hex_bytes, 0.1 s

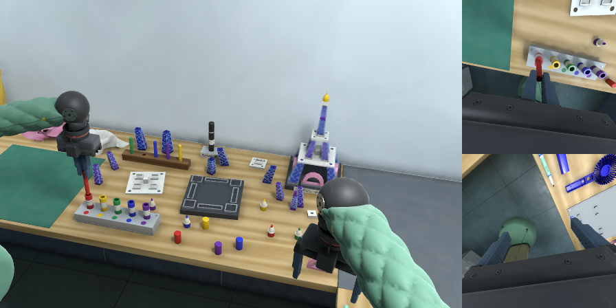R 209 718 624, 0 100 0, 88 0 -48, 110. L -404 799 1093, 0 100 0, 97 0 -22, 11. Base. Camera 1767, 2 55 83, 100 -3 0

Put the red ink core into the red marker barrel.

8008008008008008000007FF7FF81F800800800FFF800800800
